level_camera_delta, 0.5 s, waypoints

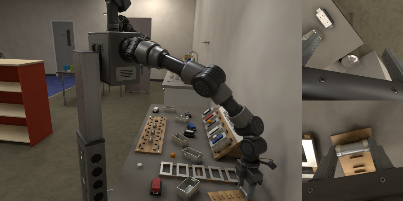R 401 593 695, 0 100 0, 14 0 -99, 53. L -44 301 1779, 0 100 0, -54 0 84, 110. Base. Camera 619, 1 29 96, 100 -2 0

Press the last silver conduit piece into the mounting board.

R463448576500504501489 L500500500 B500500500
